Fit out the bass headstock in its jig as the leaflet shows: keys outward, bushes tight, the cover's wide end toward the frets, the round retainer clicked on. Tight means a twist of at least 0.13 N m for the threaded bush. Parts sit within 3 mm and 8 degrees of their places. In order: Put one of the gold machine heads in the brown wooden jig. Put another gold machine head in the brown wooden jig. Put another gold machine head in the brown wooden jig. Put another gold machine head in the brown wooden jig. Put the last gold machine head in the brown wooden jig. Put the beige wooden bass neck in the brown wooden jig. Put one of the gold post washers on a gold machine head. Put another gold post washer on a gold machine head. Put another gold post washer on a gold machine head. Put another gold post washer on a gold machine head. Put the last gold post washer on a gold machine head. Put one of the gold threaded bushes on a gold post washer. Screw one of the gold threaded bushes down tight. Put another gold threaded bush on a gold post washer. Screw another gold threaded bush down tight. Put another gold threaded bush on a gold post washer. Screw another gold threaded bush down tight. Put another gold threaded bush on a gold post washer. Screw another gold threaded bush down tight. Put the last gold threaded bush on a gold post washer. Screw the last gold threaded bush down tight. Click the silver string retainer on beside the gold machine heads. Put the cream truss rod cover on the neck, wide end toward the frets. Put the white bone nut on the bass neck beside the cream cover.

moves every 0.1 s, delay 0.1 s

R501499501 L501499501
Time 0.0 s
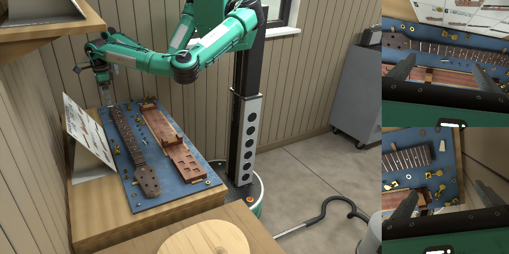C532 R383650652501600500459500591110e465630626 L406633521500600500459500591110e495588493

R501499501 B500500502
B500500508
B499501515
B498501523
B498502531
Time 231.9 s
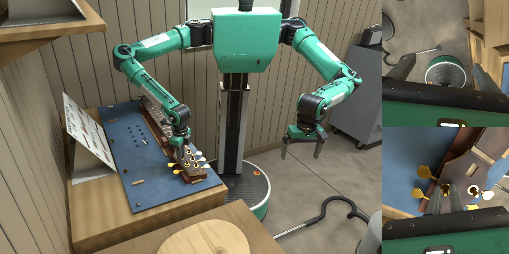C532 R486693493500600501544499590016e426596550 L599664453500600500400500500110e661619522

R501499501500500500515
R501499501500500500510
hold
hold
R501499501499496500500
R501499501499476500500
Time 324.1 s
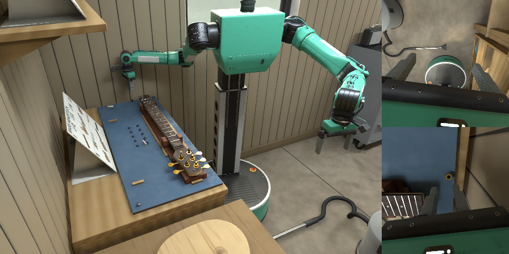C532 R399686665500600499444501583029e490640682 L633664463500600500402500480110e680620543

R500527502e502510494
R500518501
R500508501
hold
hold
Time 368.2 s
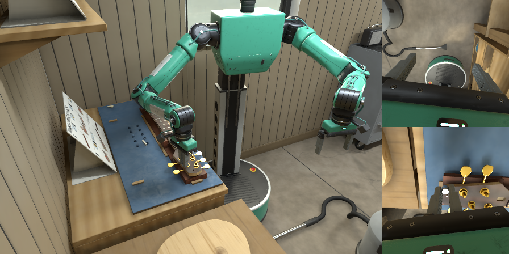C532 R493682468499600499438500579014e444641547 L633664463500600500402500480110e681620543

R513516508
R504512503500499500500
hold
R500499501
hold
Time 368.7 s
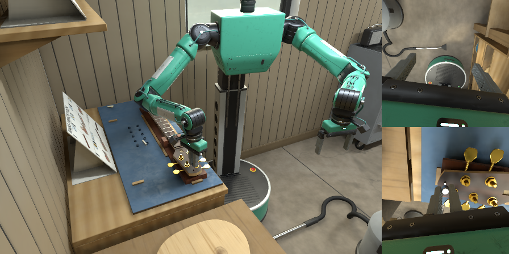C532 R500687473500600500433500574014e446645548 L633664463500600500402500480110e681620543

hold
hold
hold
R500499500
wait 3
R501504501
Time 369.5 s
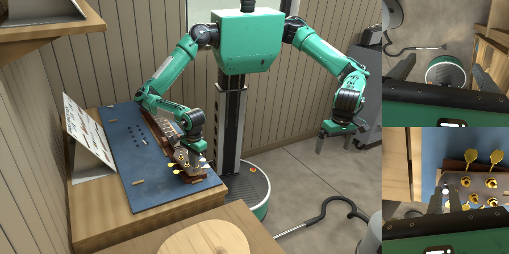C532 R500687472500600500433500574014e446645548 L633664463500600500402500480110e681620543

R501509500
R501509500
R501506501
R501506502
R501505502
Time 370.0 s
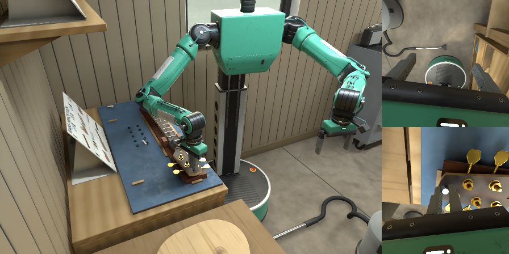C532 R500691472500600500433500574014e447646548 L633664463500600500402500480110e681620543

R500506501
R500508501
hold
R501507502
hold
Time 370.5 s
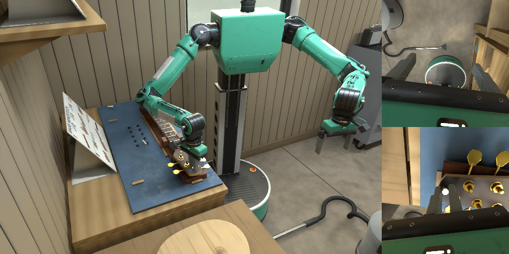C532 R500693472500600499433500574014e447646548 L633664463500600500402500480110e680620543

hold
R502503501
R502497499
R502495500
hold
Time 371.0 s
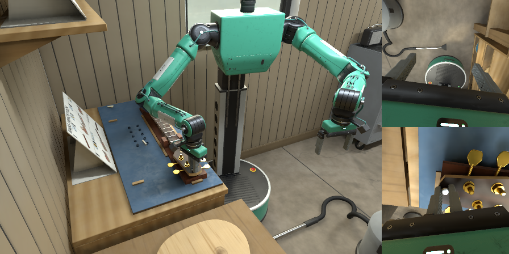C532 R500694472499600500433499574014e447647548 L633664463500600500402500480110e680620543

R502496501
R502497502
R501498502
hold
R500498502
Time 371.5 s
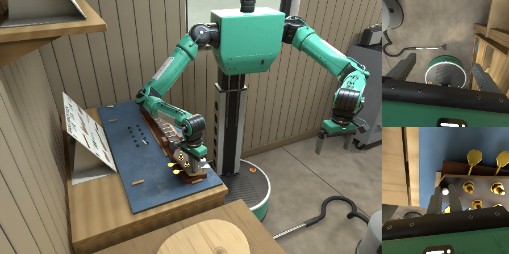C532 R500694472500600500433500574014e447646549 L633664463500600500402500480110e681620543

R500498501
R500498500
R501498499
hold
R502499500
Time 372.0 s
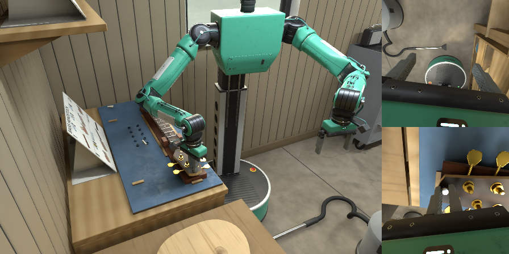C532 R500693472500600500433500574014e447646548 L633664463500600500402500480110e681620543

R502500500
R501502501
R501502501
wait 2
R501502501
R501504501
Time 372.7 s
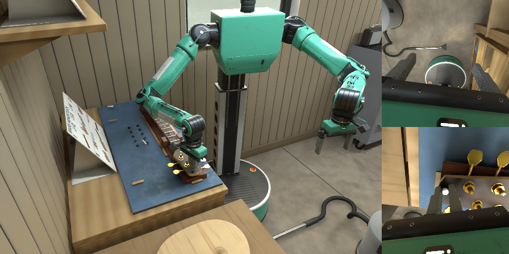C532 R500694472500600500433500574014e447647549 L633664463500600500402500480110e680620543

R501504501
hold
R501502501
R501499500
R501497500
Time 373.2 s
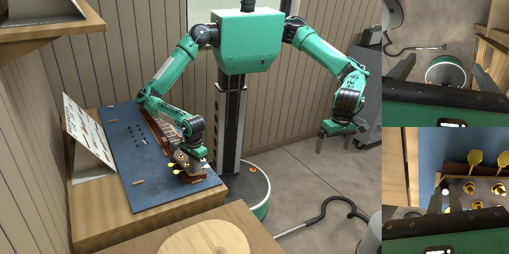C532 R500695472499600500433500574014e447647549 L633664463500600500402500480110e680620543

R501496500
R501495500
hold
hold
R501495500499500500514
R501495500499500500509
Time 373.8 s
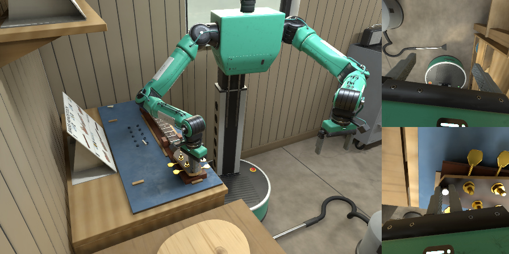C532 R500695472500600500433499574014e447647549 L633664463500600500402500480110e681620543

R501497501500500500500
hold
R500491501
R500477501
R490471508500501500500e488487500
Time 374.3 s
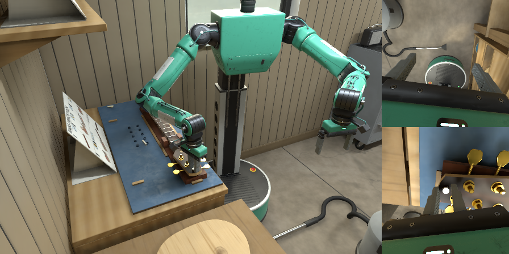C532 R500693472500600500433500574023e447646548 L633664463500600500402500480110e681620543

R472475518500502500500
R455484527500504500500
R447493533500505500500
R443498536500505500500
R444500536500504500500
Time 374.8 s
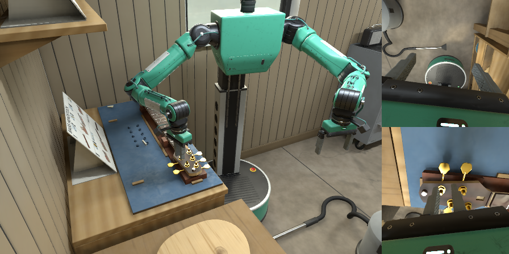C532 R482682482500600500437500578023e431635560 L633664463500600500402500480110e681620543

R450499534501504500509
R461499529501503500500e474447526
R469499524500503500500e480434513
R470499523500503500500e486413499
R472498523e496405490
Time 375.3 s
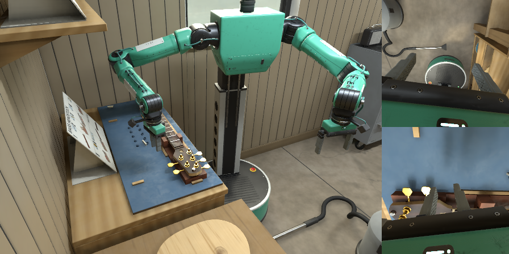C532 R459682496500600500442500581032e413605577 L633664463500600500402500480110e681620543

R474498523501502500500e505422488
R475497521500503500500
R479498518500503500500
R484498515
R487499513500501500500
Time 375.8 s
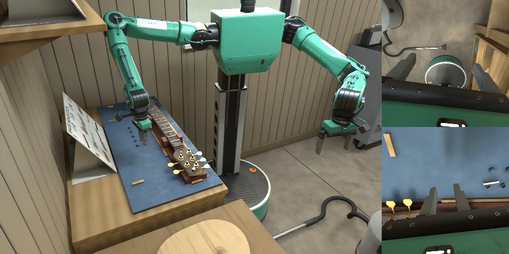C532 R444682507500600500446500584032e415565573 L633664463500600500402500480110e681620543

R486499515500502500500
R478499523500503500500
R469498533500503500500
R461498543500504500500
R458499548500504500500
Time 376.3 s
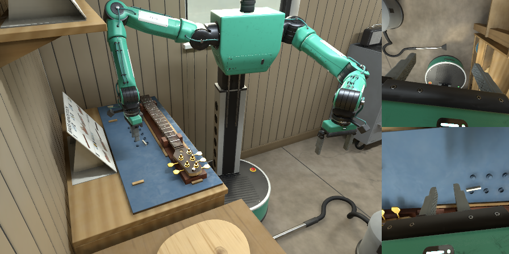C532 R431682519500600500450500587032e418553575 L633664463500600500402500480110e681620543

R462499545500504500500
R470499538500504500500
R480499528501503501500
R487499519501502501500
R490499515
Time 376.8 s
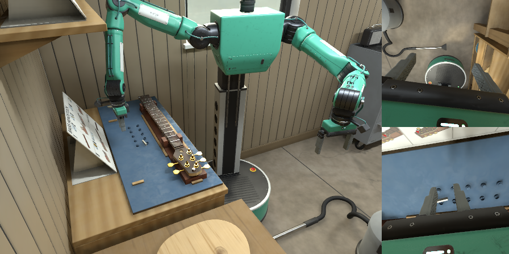C532 R413682539500600499456501590032e419545583 L633664463500600500402500480110e680620543

R489499518500501500500
R483499528500503500500
R476499539500504500500
R471498550500504500500
R469499555500504500500
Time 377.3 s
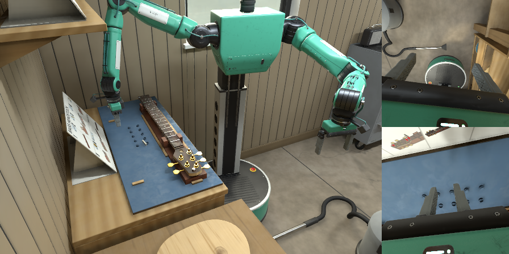C532 R403682552500600500460500592032e419544591 L633664463500600500402500480110e680620543

R473499552500504500500
R478499545500504500500
R486499532500503501500
R491499522
R494499517501501500500
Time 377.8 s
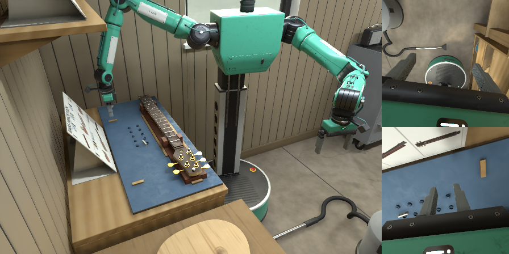C532 R389682576500600499467501594032e419544608 L633664463500600500402500480110e680620543

R493499520501502500500
R488499531500503500500
R484499543500503500500
R482499554500504500500
R481499561500505500500e507508536
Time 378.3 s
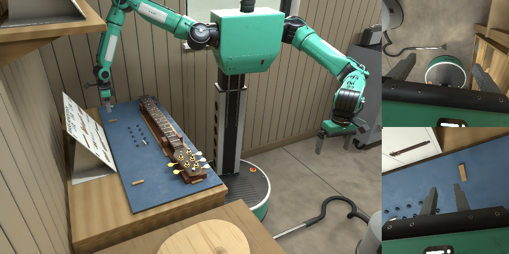C532 R382682591500600500471500596032e419546618 L633664463500600500402500480110e680620543

R482499564500505500500e509509537
R483499566500504500500e510512539
R485499565500504500500
R486500564500505501500
R489505556501504501500
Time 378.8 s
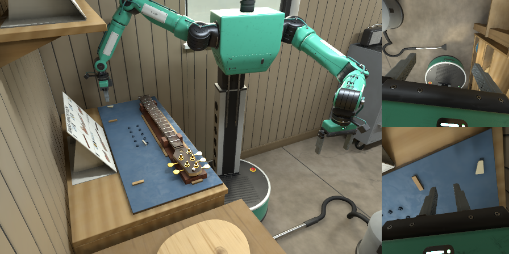C532 R371682626500600499479501598032e424552641 L633664463500600500402500480110e680620543

R491511545501503500500
R494521527
R498529512
R499528504
R500523501e497522503
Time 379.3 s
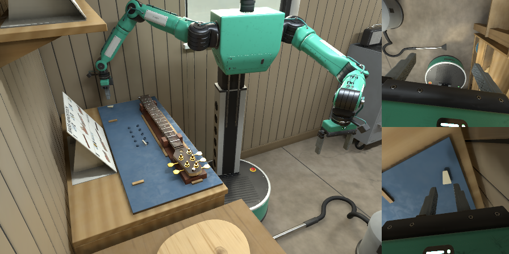C532 R367691646501600500484500599032e426565652 L633664463500600500402500480110e680620543

R501512500e501512504
R501502501500501501500e499505501
R501498501
R501499501500500500500
R500502501
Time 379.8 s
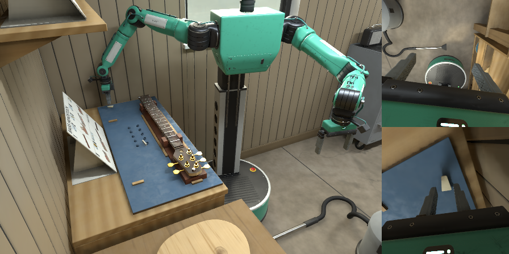C532 R367698646500600500484500599032e426571653 L633664463500600500402500480110e680620543

R498510500
R497517500
R498517501
R500513501
R501506501
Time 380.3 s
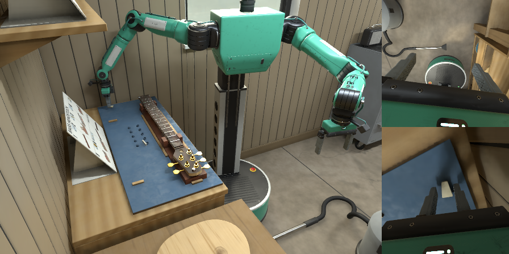C532 R366703646500600500484500599032e425578653 L633664463500600500402500480110e680620543

hold
hold
R501499500500500500468
hold
hold
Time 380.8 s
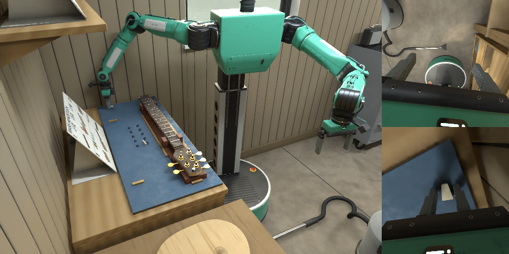C532 R366706645500600500484500599022e424579652 L633664463500600500402500480110e680620543

hold
R500497501
R500486502
R501475502
R502473502
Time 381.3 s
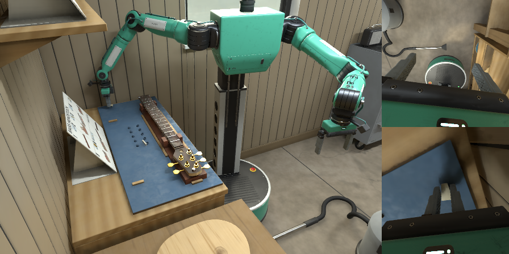C532 R365703645500600500484500599019e425577653 L633664463500600500402500480110e680620543

R501477501
R500487501
hold
hold
hold
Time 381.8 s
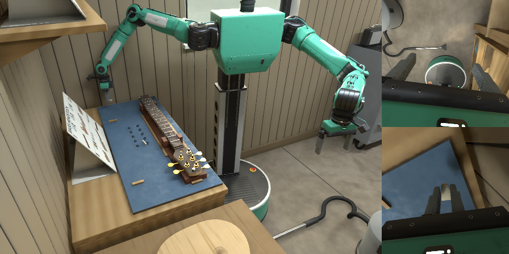C532 R366694645500600500484500599019e426570654 L633664463500600500402500480110e680620543

R501497501
R501485501
R502473497500499500500
R506471481500495500500
R509476462499490500500
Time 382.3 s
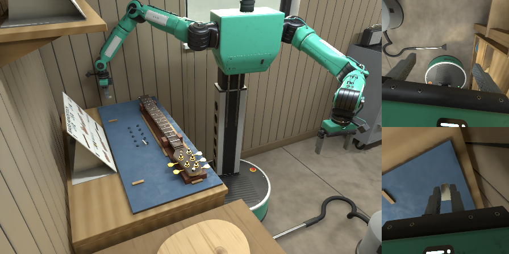C532 R366687644500600501483499599019e428565654 L633664463500600500402500480110e680620543

R512486447499486500500e493476476
R515495440500484500500
R516499438500483500500
R518499438499483500500
R520499443499484500500
